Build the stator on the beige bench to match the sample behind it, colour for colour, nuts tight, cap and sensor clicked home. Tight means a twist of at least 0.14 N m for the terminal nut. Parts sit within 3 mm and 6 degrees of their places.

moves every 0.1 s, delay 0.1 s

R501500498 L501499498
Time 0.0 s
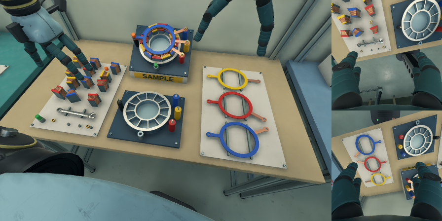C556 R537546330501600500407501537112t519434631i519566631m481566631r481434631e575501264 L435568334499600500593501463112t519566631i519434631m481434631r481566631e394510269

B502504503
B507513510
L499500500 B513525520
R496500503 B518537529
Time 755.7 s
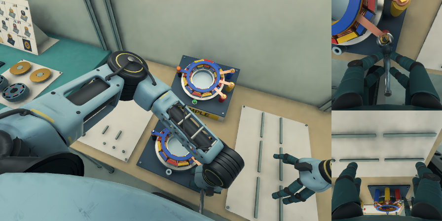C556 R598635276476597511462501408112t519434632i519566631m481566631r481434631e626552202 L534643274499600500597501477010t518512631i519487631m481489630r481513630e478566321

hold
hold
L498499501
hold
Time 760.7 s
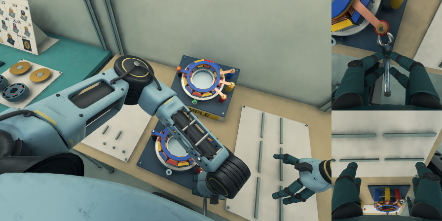C556 R598635276476597511462501408112t519434632i519566631m481566631r481434631e626552201 L536643269498600499599502490010t518512631i519487631m481489631r481513630e482568318

L512499501500477499500
L512499502500477499500
L512500503500477500500
L512500503500477500500
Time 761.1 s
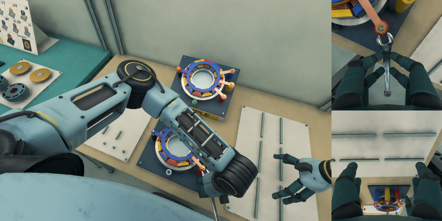C556 R598635276476597511462501408112t519434632i519566631m481566631r481434631e626552201 L540642269499600499599501514010t518512631i519487631m481489631r481513630e483569316

L512500504500477500500
L512500505500477499500
L511499507500477499500
L510499508500477499500
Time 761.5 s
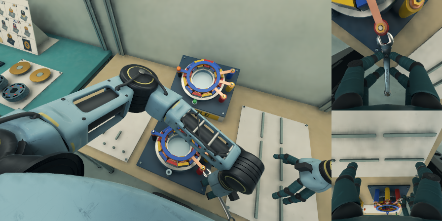C556 R598635276476597511462501408112t519434632i519566631m481566631r481434631e626552201 L544643271499600499592501538010t518512631i519487631m481489631r481513630e484571315

L510499508501477500500
L510499509501477500500e504500497
L508500509501479500500
L506499509500481499500
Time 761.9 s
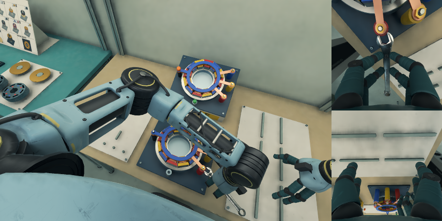C556 R598635276476597511462501408112t519434632i519566631m481566631r481434631e626552201 L548643274499600499580501560010t518512631i519487631m481489631r481513630e485572314

L502499507500487499500
L499499505
hold
L497500501500499500500
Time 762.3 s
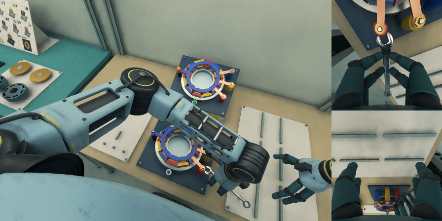C556 R598635276476597511462501408112t519434632i519566631m481566631r481434631e625552202 L549643276500600499573501569010t518512631i519486631m481489631r481513630e484572315

L497500501
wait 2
L495500502
L492500503500500500500
L490499503
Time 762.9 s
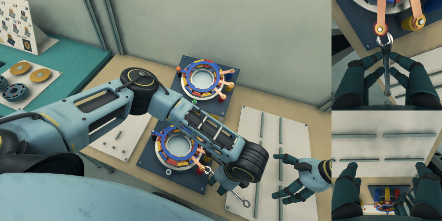C556 R597635276476597511462501408112t519434632i519566631m481566631r481434631e625552202 L549643276500600499572501569010t518512631i519486631m481489631r481513630e484572315

L489499504501499500500
L487499506
L486500507t501485493i499522489m499521489r499479490
L485500508t501484492i500523488r500480491
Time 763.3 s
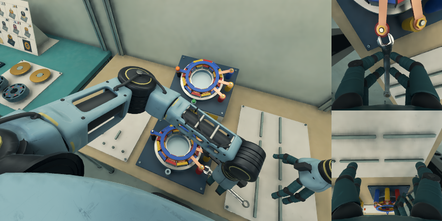C556 R597635276476596511462501408112t519434632i519566631m481566631r481434631e624553203 L547642276501600499572500570010t518513632i519487631m481489631r481513630e480572317

L486501507500500501500
hold
Li500515492m500514493
Lt500490496r500486493
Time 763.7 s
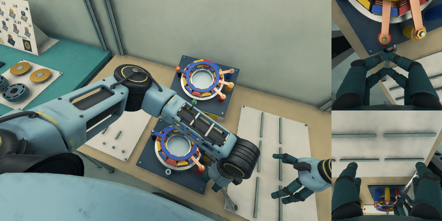C556 R597635276477597511462501408112t519434632i519566631m481566631r481434631e626552202 L545642278501600499572500570000t519507629i519496627m481496628r481506628e481572317

Lt500501502i500497503m500498503r500502503
Lt500500502m500499503
Li500498503r500500502
Lt500496501i500500503m500502501r500497501
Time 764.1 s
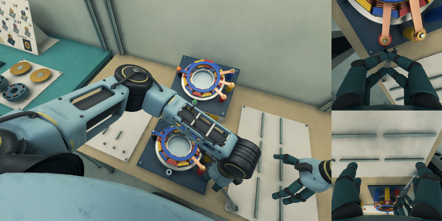C556 R598635276476597511462501408112t519434632i519566631m481566631r481434631e625552202 L545642278500600499572501570000t519508631i519495629m481494630r481508630e481572317

Lt500496500i500501502r500496500
Lt500497499i500500501m500504498r500497499
Lt500490495i500510495m500514493r500487494
Lt500485492i500517490m500522488r500480489
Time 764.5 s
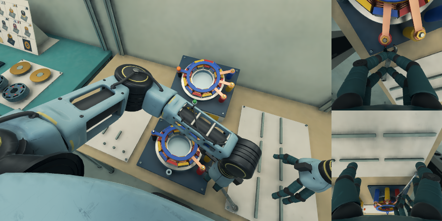C556 R598635276476597511462501408112t519434632i519566631m481566631r481434631e626553202 L545642278500600499572501570000t519508632i519496630m481494631r481507631e481572317

Lt500483491i500520488m500523486r500477487
L499501500t500484492m500522487
L499499500i500519489m500522487
L500497499
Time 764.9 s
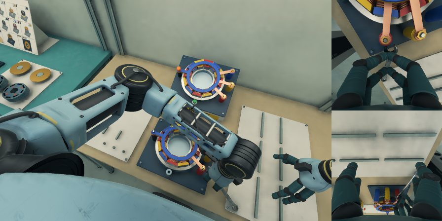C556 R598635276476597511462501408112t519434632i519566631m481566631r481434631e626553202 L545642278500600499572501570000t519506631i519496629m481496631r481506631e481572317

L500496499
L500494498
L500493497
L501493496t500489494i500514492m500516491r500484491
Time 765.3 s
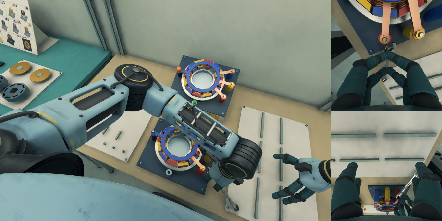C556 R598635276476597511462501408112t519434632i519566631m481566631r481434631e626552201 L545641277500600499572501570000t519506631i519496630m481496631r481506631e481571317

L502494495t500497498i500503498m500504497r500494497
L503496494t500513500i500485501m500485500r500513500
L503497494t500505500i500493501m500493500r500505500
L503498494t500515500i500483501m500483500r500516500
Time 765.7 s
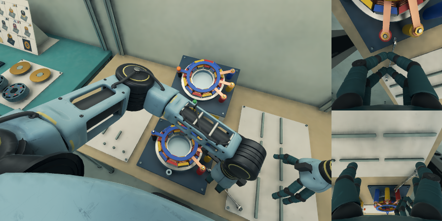C556 R598635276476597511462501408112t519434632i519566631m481566631r481434631e626552201 L546639276500600499572501570000t519508631i519494630m481494630r481508631e482571316

L502499495t500513501i500485501m500485501r500514501
Lt500511500r500512500
Li500493500m500493500
Lt500502500
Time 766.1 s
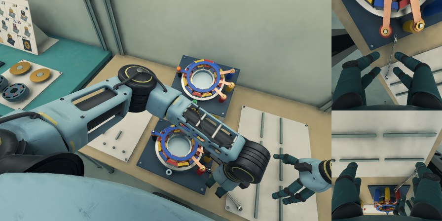C556 R598635276476597511462501408112t519434632i519566631m481566631r481434631e626552201 L547639275500600499572501570033t519525631i519476631m481476631r481524631e484571316

hold
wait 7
R499499499t500503500i500498500m500498500r500502500 L499494500500497500500t500499500
R500500498500501499500t500505501i500493502m500493502r500507502 L498489500500494500500i500501500m500501500r500499500
R500500498500502499500t500504500i500496500m500496500r500504500 L498484501500491500500
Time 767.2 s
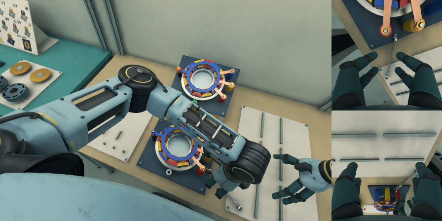C556 R598635276476597511462501408112t519435632i519565632m481565632r481435631e626552201 L547638275500600499571501571036t519526631i519474631m481474631r481526631e484571316

R499500498500503499500t500503501i500494502m500494502r500507502 L498483502500489500500t500499500
R498500497500504499500t500510502i500485503m500485503r500516503 L498482503500487500500
R497500497499504499500t500502499i500498499m500498499r500503499 L499482504500486500500
R496500496499505498500t500501498 L500481507499485501500
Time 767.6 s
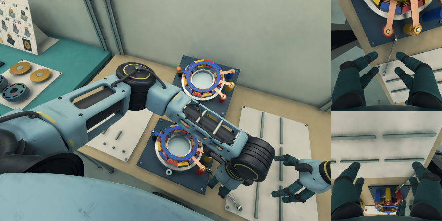C556 R598635275478597511459501409101t519440633i519558633m481558633r481443633e626552201 L547634275500600499563501577034t519525631i519475631m481475631r481525631e483569316

R494501495499505498500t500504498i500499497m500499497r500501497 L501481510498484502500m500501500
R492503493499506498500t500501500i500499500m500499500r500501500 L503481514497482502500
R489505492499508497500t500508501i500488501m500488501r500513501 L504480516497480502500
R487506490498509497500t500508499i500493499m500493499r500504499 L505480518496479502500
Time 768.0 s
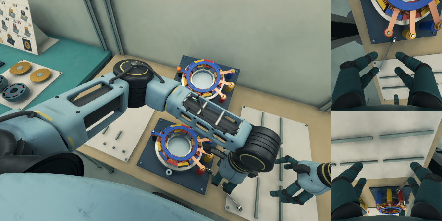C556 R597636274480597512454501411093t519445632i519554632m481554632r481447632e625552200 L548627279499600497547504588034t519525631i519475631m481475631r481525631e482568318

R485507488498510496500t500510499i500492499m500492499r500509499 L505480520495478502500
R483508487498510496500t500509499i500493498m500493498r500508499 L506480521495478502500
R482509486498510496500t500503500i500497500m500497500r500505500 L507481521494478501500t500499500i500501500m500501500r500499500
R481509486497510497500t500510500i500485499m500485499r500515499 L508483520495478501500
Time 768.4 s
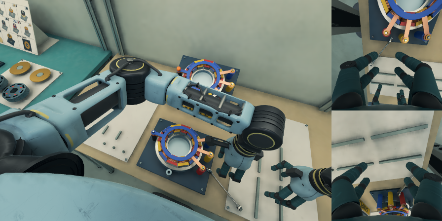C556 R593638270486598511444501417072t519456631i519544631m481544631r481457631e625553200 L550621285498600491525509596034t519525631i519475631m481476631r481525631e481566319

R480509486497510497500t500510500i500491500m500491500r500505500 L508485517495478500500
R480509487497510497500t500505500i500496500m500496500r500505500 L508488515495478500500
R481508488498509497500t500505500i500495500m500495500r500505500 L507489513495478500500
R482507490498508497500t500505500i500495500m500495500 L507490511496479500500e498497502
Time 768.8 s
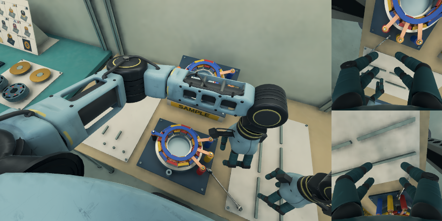C556 R587642266490599510436501423056t519464631i519536631m481536631r481464631e626554201 L553617290500599485501515599032t519524631i519476631m481476631r481524631e480566319

R482507491498508498500r500505500 L506491510496479499500e498497502
R482506491498507498500t500505500i500495500m500495500r500505500 L507491509496479499500
R482506492498507498500t500505499i500492499m500492499r500508499 L507492509496478499500t500499500i500501500m500501500r500499500
R480506493498506498500t500511498i500483496m500483496r500517496 L508493508496478499500
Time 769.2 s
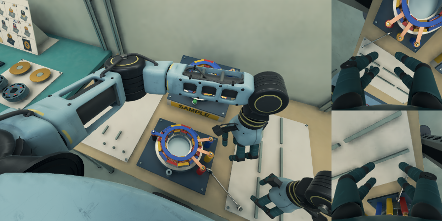C556 R582644263494599508429501429044t519470631i519530631m481530631r481470631e626556204 L556614293505598481479520596032t519524631i519476631m481476631r481524631e479565320

R479507494498506498500t500505500i500495500m500495500r500505500 L508494507496478498500
R479506494498506499500t500504500i500495499m500495499r500505499 L509495505497479498500
R478506494498506499500t500508499i500489498m500490498r500510498 L509496505497479498500
R477505495499506499500t500502500i500497500m500497500r500503500 L507496503498483498500
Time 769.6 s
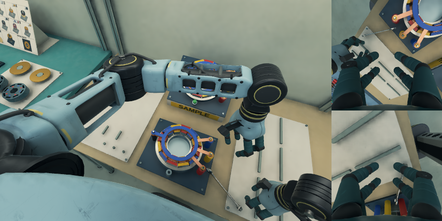C556 R576646261496600506425501434028t519477630i519521630m481521630r481479630e626559209 L559612295511597479457524587030t519523631i519477631m481477631r481523631e479566320

R476505495499506499500t500507498i500490497m500490497r500510497 L505497501498486498500t500501500
R475505495499506499500t500497501i500506502m500506502r500494502 Lm500499500
R476505496498505499500m500505502r500495502
R479504496499504499500e498510523
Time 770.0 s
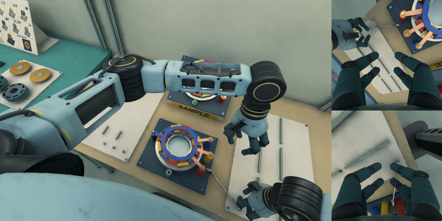C556 R569648260497600505421501439018t519481630i519516629m481516629r481484629e626563216 L561611296515597479446526580031t519524631i519477631m481477631r481523631e478567320

R484503497499503499500e498507518 L499500500
hold
Rr500499500
R497500499m500501500
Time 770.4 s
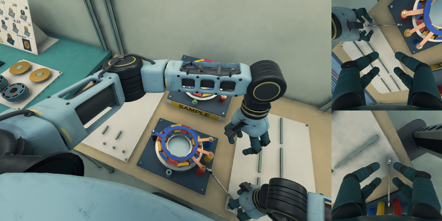C556 R565649259498600504419501442026t519479631i519521631m481520631r481480631e626564220 L562611296516596479445526579031t519524631i519477631m481476631r481523631e478567320

hold
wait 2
R498502499500499500500
R498505499
R498508498
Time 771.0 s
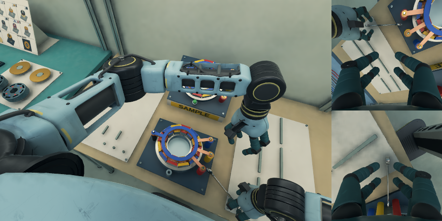C556 R564649259498600504419501441026t519479631i519521631m481521631r481479631e625565221 L562611296516596479445526579031t519524631i519477631m481476631r481523631e478567320

R498509499
R498509499
R498509499
R498509499
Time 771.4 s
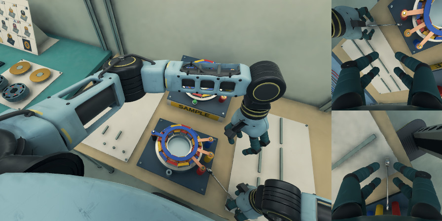C556 R564652259498600504419501441026t519479631i519521631m481521631r481479631e625566222 L562611296515596479445526579031t519524631i519477631m481476631r481523631e478567320

R498509500
R498508500
R498506499
R499504499
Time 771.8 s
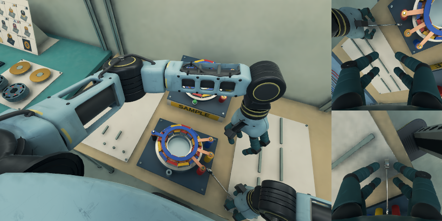C556 R564655259498600504419501441026t519479631i519521631m481521631r481479631e624568223 L562611296515596479445526579031t519524631i519477631m481476631r481523631e478567320

hold
hold
hold
Rt500504500i500495500m500495500r500504500
hold
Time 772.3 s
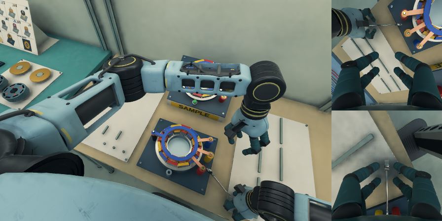C556 R564656259498600504419501441026t519479631i519521631m481521631r481479631e624568223 L562611296515596479445526579031t519524631i519477631m481476631r481523631e478567320

Rr500504500
Rt500499500i500499500m500499500r500501500
Rt500504499i500493498m500493498r500507498
Rt500503500i500499500m500498500r500502500
Rt500506498i500491497m500491497r500508497
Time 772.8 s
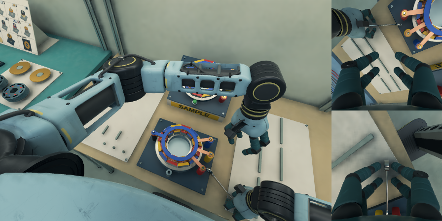C556 R564656259498600504419501441015t519483630i519515630m481515630r481485630e624568223 L562611296515596479445526579031t519524631i519477631m481476631r481523631e478567320

Rt500501501i500501501m500501501r500499501
Rt500503499i500494498m500494498r500506498
Rt500501502i500499502m500499502r500501502
Rt500503501i500498501m500498501
Rt500503501i500498502m500498502r500501502
